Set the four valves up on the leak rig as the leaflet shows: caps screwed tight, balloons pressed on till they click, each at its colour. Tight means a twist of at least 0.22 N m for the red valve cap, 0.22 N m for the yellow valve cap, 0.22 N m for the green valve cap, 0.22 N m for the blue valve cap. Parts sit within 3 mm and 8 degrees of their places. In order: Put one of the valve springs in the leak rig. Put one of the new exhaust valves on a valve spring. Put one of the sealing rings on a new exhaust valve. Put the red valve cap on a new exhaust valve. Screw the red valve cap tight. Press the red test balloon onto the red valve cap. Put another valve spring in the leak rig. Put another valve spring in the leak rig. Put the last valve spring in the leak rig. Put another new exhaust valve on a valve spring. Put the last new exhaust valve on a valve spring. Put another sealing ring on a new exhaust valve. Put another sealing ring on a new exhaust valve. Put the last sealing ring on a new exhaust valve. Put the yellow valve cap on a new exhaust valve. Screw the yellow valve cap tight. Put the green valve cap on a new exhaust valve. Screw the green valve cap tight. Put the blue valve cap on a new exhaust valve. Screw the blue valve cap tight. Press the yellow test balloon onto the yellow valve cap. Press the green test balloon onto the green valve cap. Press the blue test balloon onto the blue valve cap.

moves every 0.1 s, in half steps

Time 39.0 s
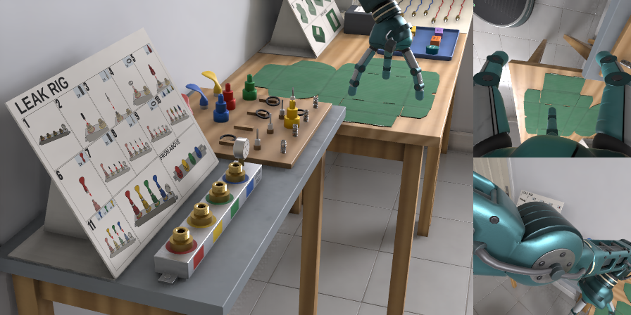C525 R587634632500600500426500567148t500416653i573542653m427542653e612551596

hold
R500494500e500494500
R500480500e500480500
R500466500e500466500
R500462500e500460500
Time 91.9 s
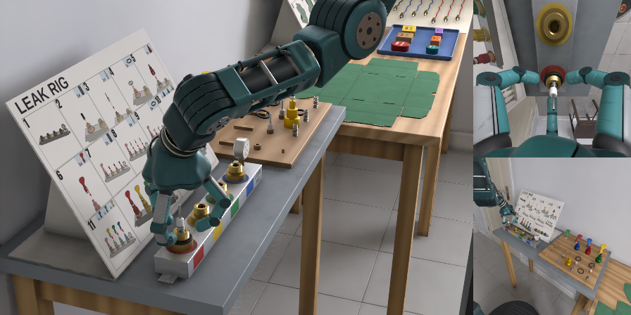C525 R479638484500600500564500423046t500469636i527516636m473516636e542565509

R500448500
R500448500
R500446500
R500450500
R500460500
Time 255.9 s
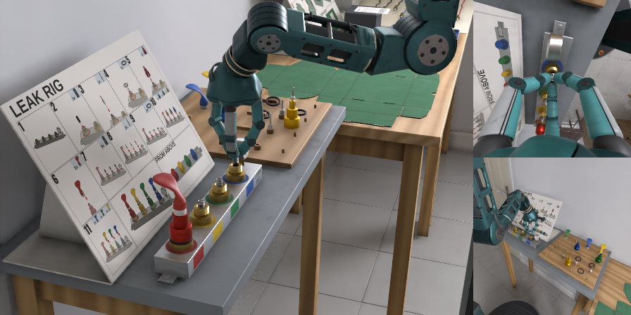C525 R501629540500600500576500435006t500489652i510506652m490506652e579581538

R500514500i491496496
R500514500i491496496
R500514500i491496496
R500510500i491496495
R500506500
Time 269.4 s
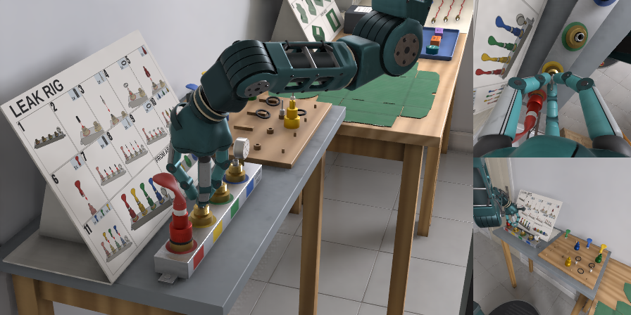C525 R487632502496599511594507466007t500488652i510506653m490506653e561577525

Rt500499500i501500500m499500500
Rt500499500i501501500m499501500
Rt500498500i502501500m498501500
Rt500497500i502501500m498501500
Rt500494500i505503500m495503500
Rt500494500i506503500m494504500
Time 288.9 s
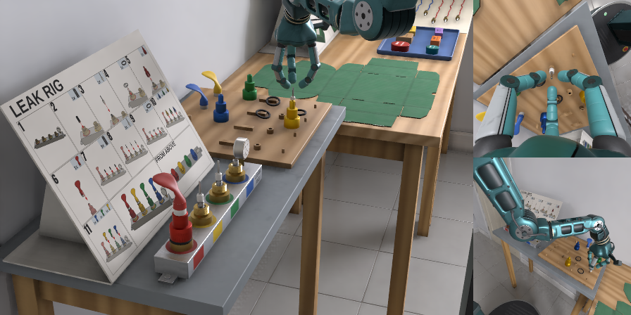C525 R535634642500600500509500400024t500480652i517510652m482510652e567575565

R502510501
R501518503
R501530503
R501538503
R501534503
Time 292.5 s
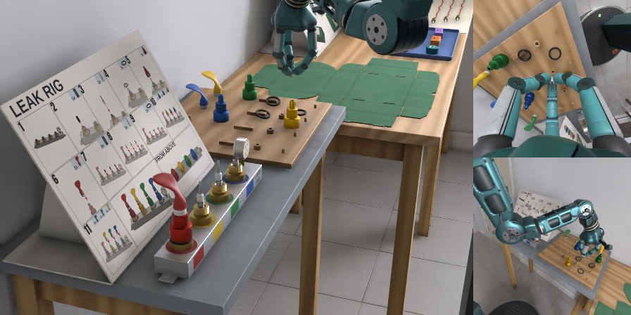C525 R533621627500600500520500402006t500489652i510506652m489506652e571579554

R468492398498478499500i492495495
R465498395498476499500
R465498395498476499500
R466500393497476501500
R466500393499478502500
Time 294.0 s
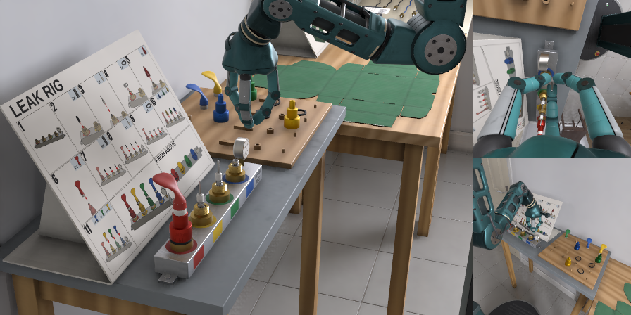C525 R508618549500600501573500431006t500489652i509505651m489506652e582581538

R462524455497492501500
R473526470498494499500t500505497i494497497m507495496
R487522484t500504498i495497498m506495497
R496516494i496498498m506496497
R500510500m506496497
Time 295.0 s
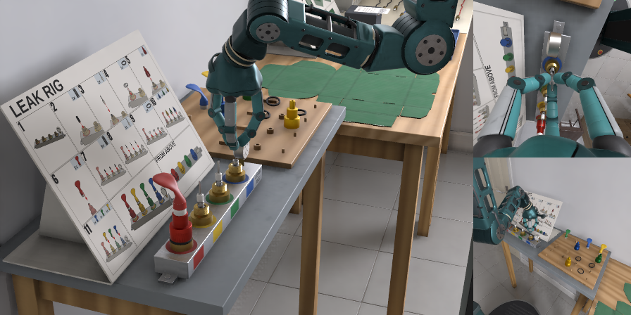C525 R501625540500600500576500435007t500488652i510506652m489506652e578581538

R499516497508500497500m506495497
R497518497510500497500m507495496
R497518497508500497500m507495496
R499516497
R500514500
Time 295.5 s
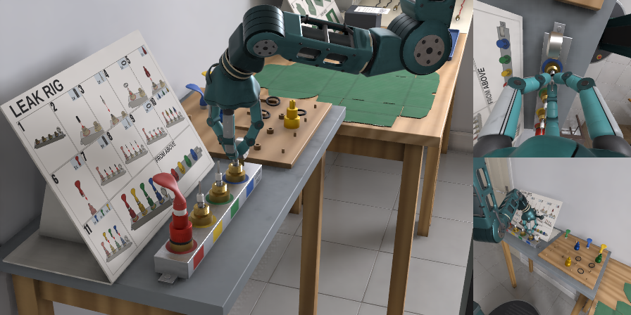C525 R500629539503600506576502435007t500489652i510506652m489506652e576581537

R502514501
R504512502i493496497m507494496
R502512501t500506497i493496496m508494496
R502512501i492495496m507494496
Rm507494496
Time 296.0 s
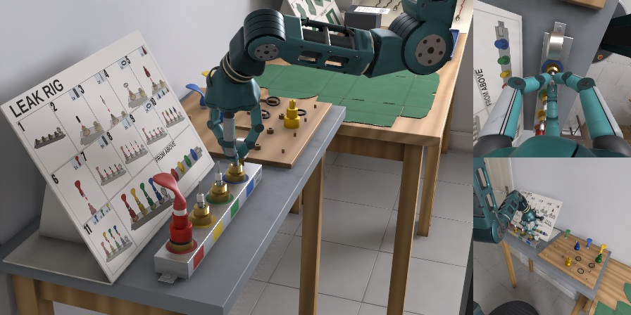C525 R500631539502600506576503435006t500489652i510505652m490506651e576581537

Rm507494496
hold
hold
R502504501m507495496
R502498501m507495497
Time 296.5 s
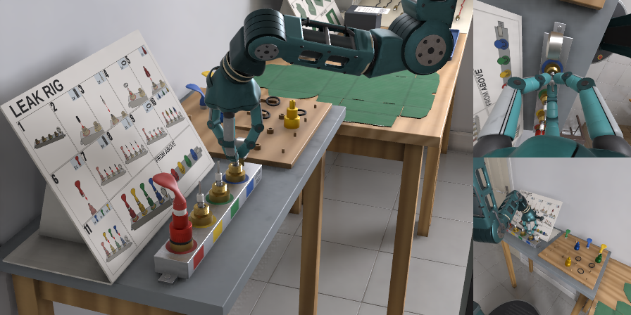C525 R500630539502600506576502435006t500489652i510506652m490506651e577581537

R500494500m507495497
R499490502m507494496
R500490500m508494496
R502494501m508494496
Rm507494496
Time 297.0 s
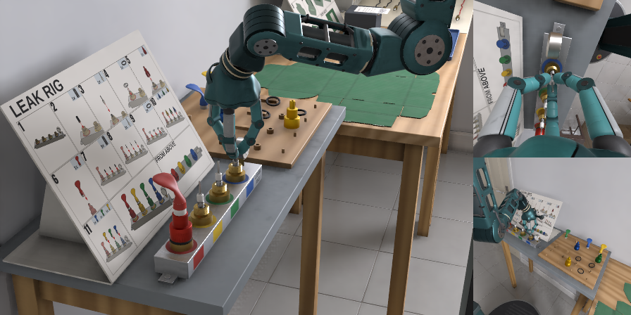C525 R501629539503600506576502435006t500489652i510506652m490506652e576581537

Rt500507497m507494496
Rm507494495
R500502500m507494495
R501504503m507494495
R501504503m507494496
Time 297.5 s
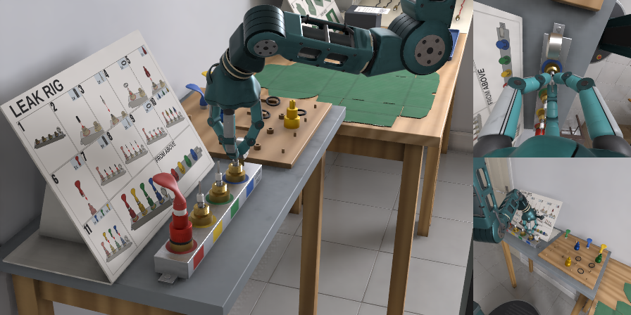C525 R501629539503600506576502435006t500489652i510506652m490506652e577581537

R502506501m507494496
R500508500m507494496
R500510500m507494496
R499508502m507494496
R500506500m507494496
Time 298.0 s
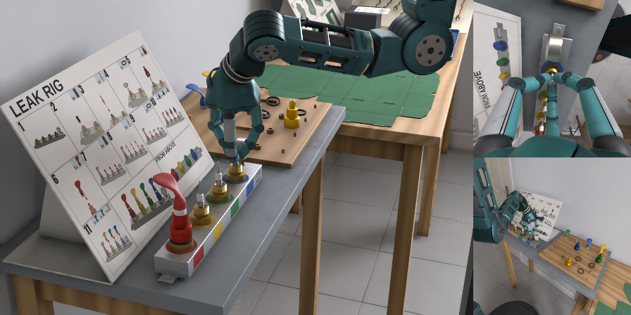C525 R501631540503600506576502435006t500489652i510506652m490506652e577581537

R500506500i493495495m507494495
R500506500i493495495m507494495
Ri493495496m507494496
Ri493495496m507494496
Ri493495496m507494496
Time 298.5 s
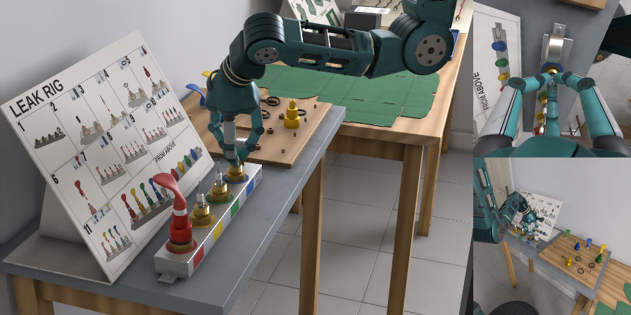C525 R501632540503600506576502435006t500489652i510506652m490506652e577581537

Ri493494496m507494496
Rt500505497i494496497m505495497
Rt500502499i498499499m502498499
Rt500499500i501500500m499500500
Rt500499500i501501500m499501500
Rt500498500i502501500m498501500
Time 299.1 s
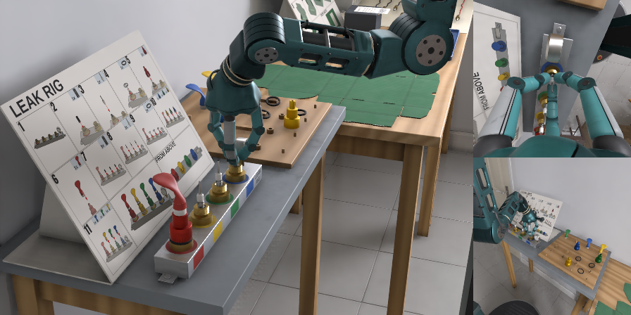C525 R501632540503600506576502435009t500487652i511506652m489507652e577581537

Rt500498500i502501500m498501500
Rt500494500i505503500m495503500
Rt500494500i505503500
Ri505503500m496502500
hold
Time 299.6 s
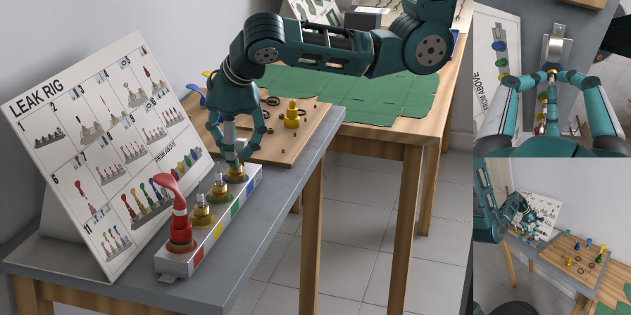C525 R501632540503600506576502435021t500481652i516509652m484509652e577581537

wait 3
Rt500499500
R500498500
R500490500
R500482500
R500472500
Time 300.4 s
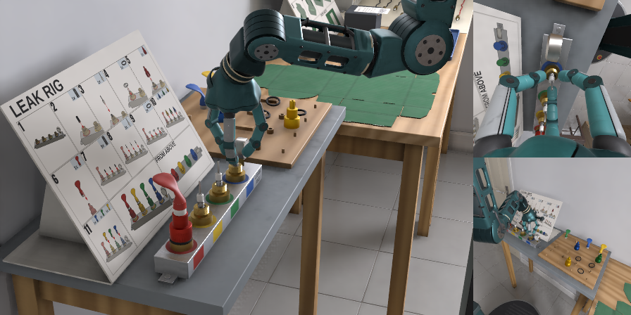C525 R501631540503600506576502435024t500479652i518510652m483510652e577581537

R500464500497500501500
R502460501495502502500
R501460503492504503500
R501468503492504503500
R499478502493504501500
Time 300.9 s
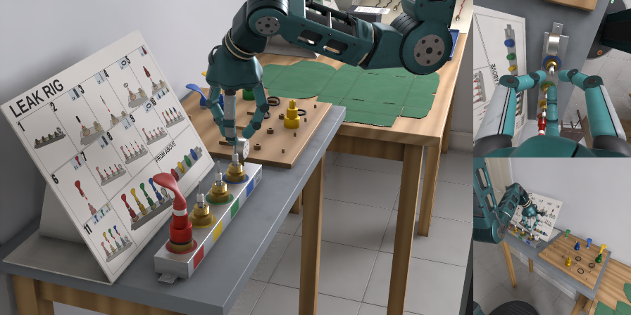C525 R501622540501600502575501434024t500479652i518510652m483510652e577581537

R500490500
R500496500
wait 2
Rt500500501m499501501
Rt500491503i508505503m491505503
Rt500471506i526515506m474515506
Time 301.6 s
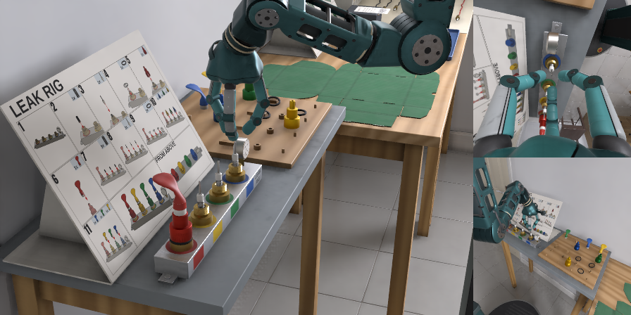C525 R501620540500600500574500433027t500478653i519511653m481511653e576581537

Rt500454503i544525503m456525503
Rt500447497i546527497m453527497
Rt500465495i533519494
Rt500479495m483510495
Ri507504498
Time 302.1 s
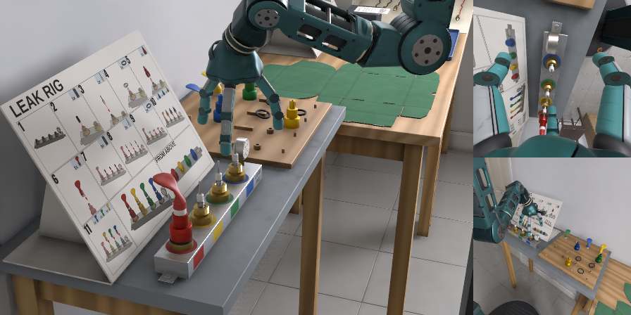C525 R501620540500600500574500433147t500418653i570541653m429541653e576581537

hold
R501500503t500507501i497498500m502499500
R507498514500504500500t500518500i491495500m507496500
R518496531500510500500t500514500i490494500m510494500
R528496553500516500500t500509499i491495499m509495499
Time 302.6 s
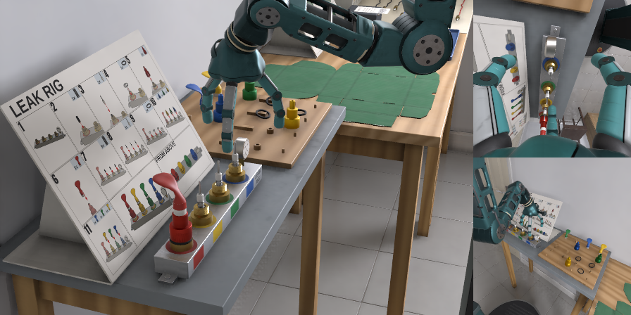C525 R502619542501600500573499432136t500427653i567538653m432539653e578581538

R537496569500520500500t500503499i490495499m509495499
R535498585500522500500t500503500i490494500m509495500
R528502596502524501500t500504500i489494500m510494500
R523504602502526501500t500506500i489493500m511494500
R523504602503526499500t500508500i489494500m510494500
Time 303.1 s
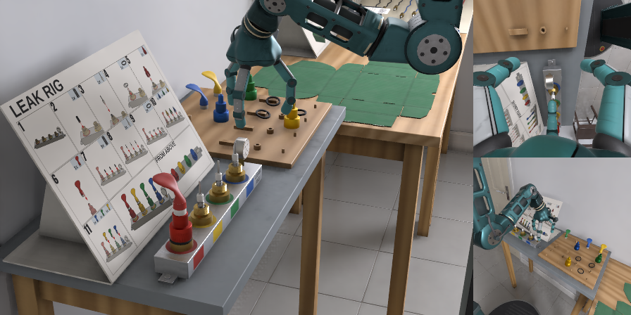C525 R510619564500600499557499418105t500435652i550529652m449530653e582581538

R521502603503524499500t500508500i489494500m510494500
R523504604503524499500t500508500i489494497m510494499
R523504602506524500500t500508500i490494492m510494495
R523502602511524500500t500509500i490494488m510494491
R524502600514524502500t500509500i489494487m511494486
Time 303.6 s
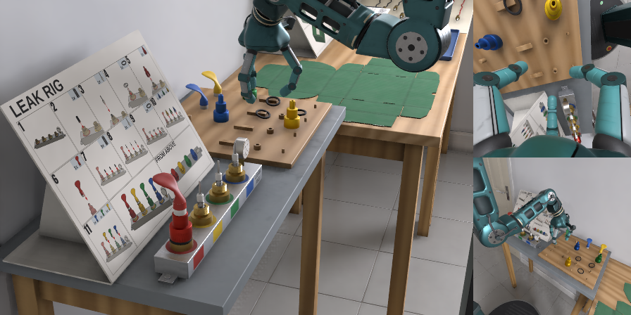C525 R515620588500600501540501408074t500447652i535520647m463522650e577581541

R524502600514524502500t500512494i492495491m510494488
R524504600514524502500t500512490i497498495m504498493
R523502604514524502500t500511488i498499499m503498498
R523502604516524504500t500512489m502499499
R522504600516524504500t500507498i497498499m503498498
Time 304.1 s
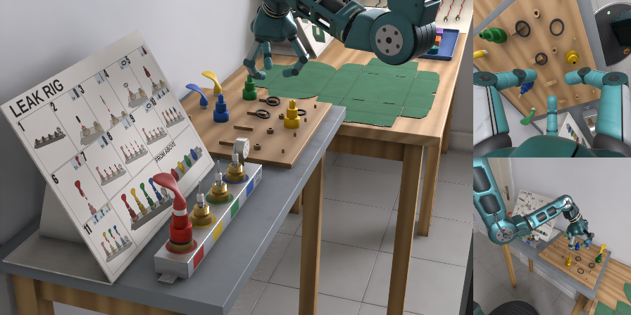C525 R522621617499599513518513402046t500466640i526515636m474515637e572580548

R517518587514522503500t500497503i499499500m502499500
R510532571514520503500t500498499
R504540560516520504500t500501496
R502542555516518504500t500505495
R499542540514512503500t500501499i499499500m501499499
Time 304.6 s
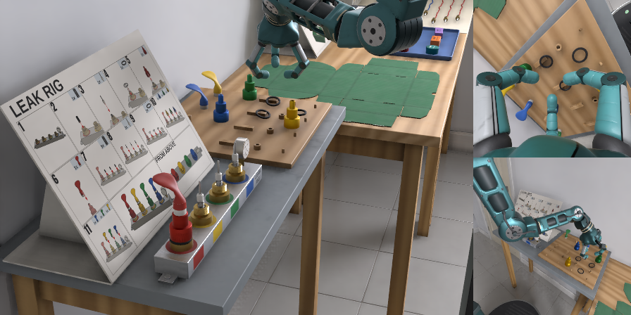C525 R524627635499597524500524403042t500468638i524514636m476514637e568578555

R499538523512504503500t500501499i496498498m504498498
R501536513508502501500t500502500i501500500m499500500
R501534509
R499526508m498501501
R500518506
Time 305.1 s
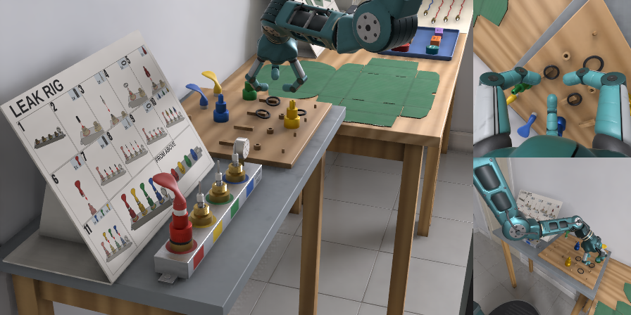C525 R524637641499595530496530405040t500472637i524514636m476514636e566577557

R498510504
hold
hold
hold
R502506501
R500514504
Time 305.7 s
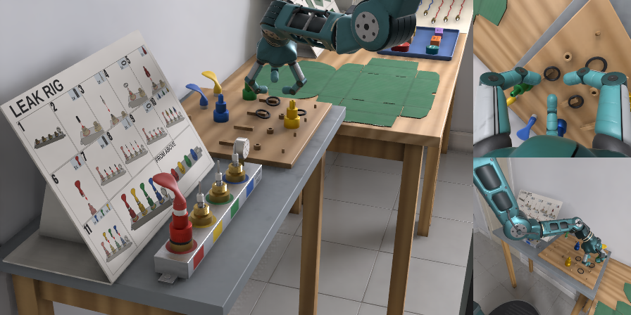C525 R524639641499595530496530405040t500472637i525514636m476514636e566577557

R501522509
R500526511
R499526508
R500522506
R500518504
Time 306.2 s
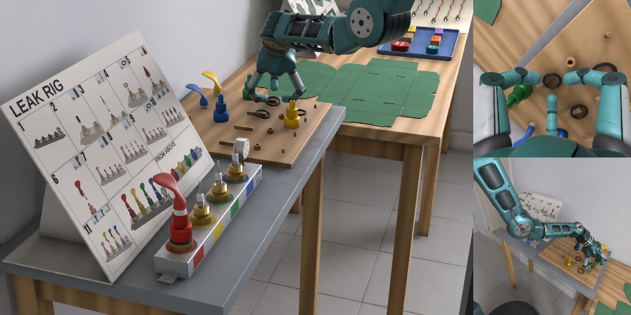C525 R524645643499595530496530405040t500472637i525514636m476514636e564576560

R500512504
R498508504
hold
R500502500
hold
hold
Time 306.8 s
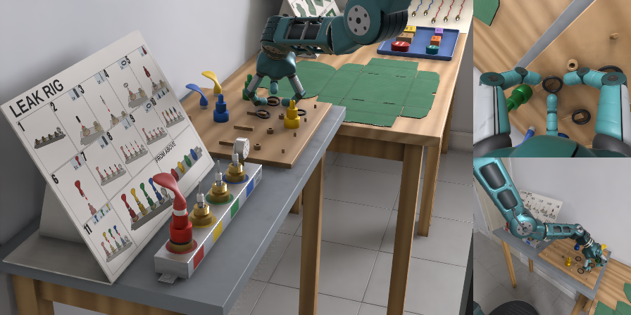C525 R524647644499595530496530405040t500472637i525514636m476514636e563576561

R502504501
R502506501
hold
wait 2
Rt500506499i496498500m504498500
hold
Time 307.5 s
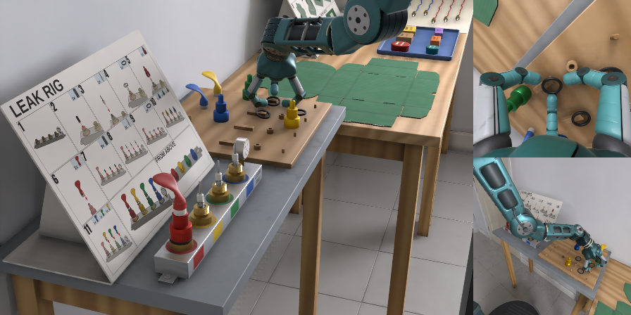C525 R524648644499595530496530405039t500473637i524514636m476514636e563576561

Rt500505500i496498500m504497500
Rt500503500i496498500m504497500
Rt500497500i496498500m501500500
Ri496498500
R500502500i496498500
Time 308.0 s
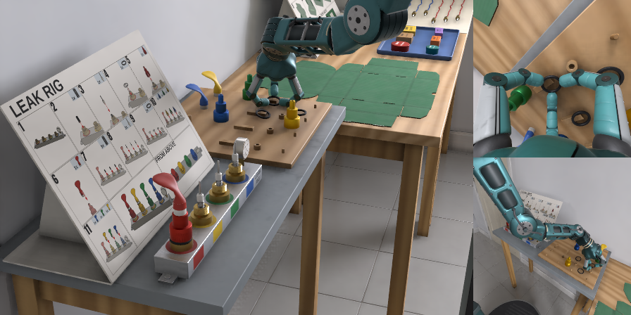C525 R524648644499595530496530405030t500475636i518511636m480512637e563576561

Rt500499500i496498500
Ri496498500
Rt500503500i498499499m502499499
Rt500503499i498499498m504498498
hold
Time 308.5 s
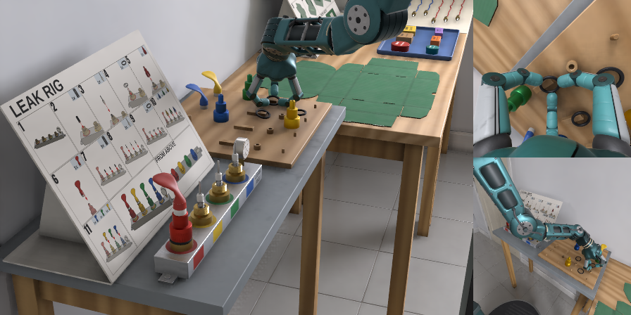C525 R524648644499595530496530405028t500475637i516509637m480512636e563576562

hold
R501496498
R501492498
R500488496
R499486493
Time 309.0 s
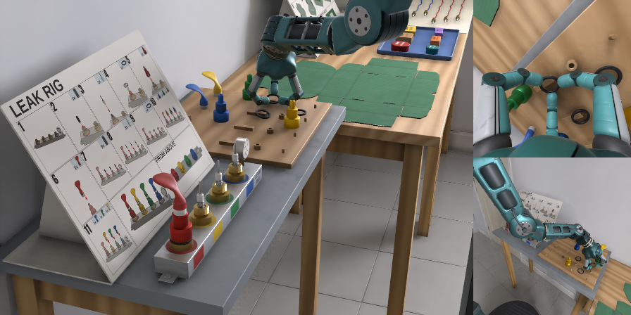C525 R524647644499595530496530405028t500475636i516509636m480512636e564576561

R500482494
R500482496
R500482496
R500484494
R500488496
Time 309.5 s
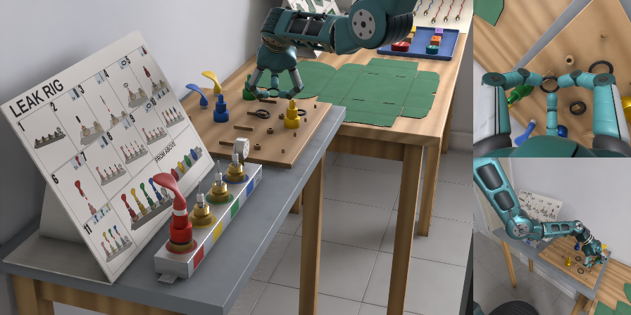C525 R524642642499595530496530405028t500475636i516509636m480512636e565577558

hold
hold
hold
hold
R501492498496498498500
R500484496492498499500
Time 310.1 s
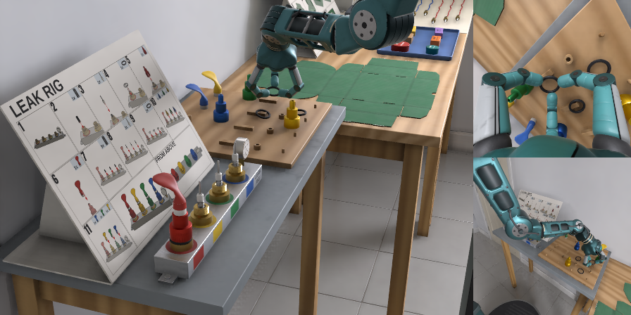C525 R524641642499595530496530405028t500475636i516509636m480512636e565577558

R500474494487498499500
R501468492487498499500
R499464491487496499500
R501464487487496499500
R501460470486492498500
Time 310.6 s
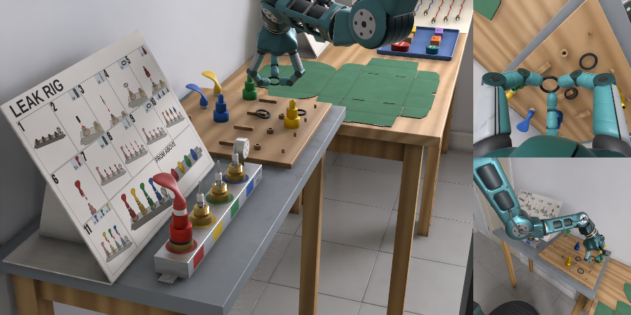C525 R524633639499598519499519402028t500475636i516509636m480512636e565577559

R501456451486488497500
R499452439488486497500
R498454435488484497500t500504498i497499498m504499498
R491468425486480498500i497498498m505498498
R483484415486476498500m505498498
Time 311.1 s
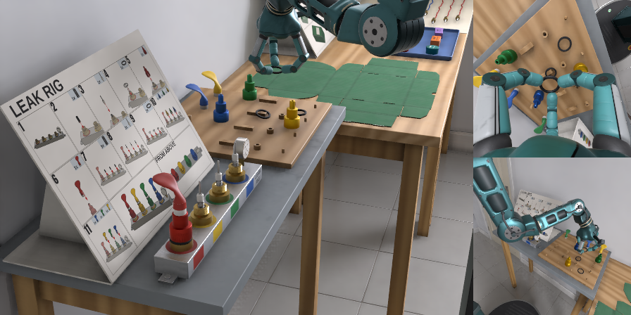C525 R524622624500600508513508401028t500475636i516509636m480512636e569579553

R477496409486476498500m505498498
R474498405487476499500m505498498
R474498405492474499500m505498497
R474500403496474498500
R474500403498474499500
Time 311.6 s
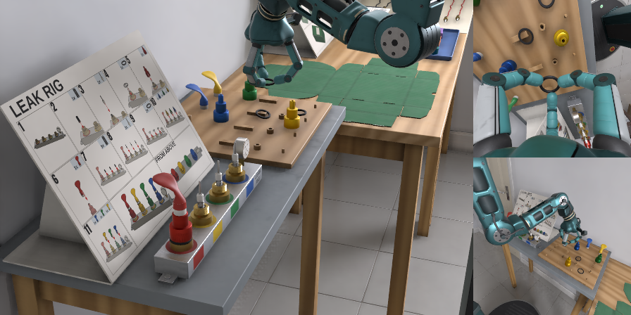C525 R518621600500600501535501406028t500475636i516509636m480512637e575580544

R474500403497474501500
R474498403497474501500m505498497
R476498406497476501500m505498497
R474496405498476499500m505499498
R474496405498474499500m505499498
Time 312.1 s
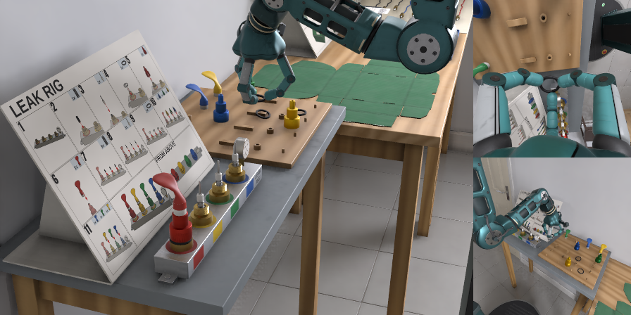C525 R512621575500600501555500416028t500475636i516509636m480512636e581581538

R473498403498474499500m505499498
R474498405497474501500m505499497
R471498406497476501500m505499497
R474498405497476501500m505499497
R472498404499474502500m505499498
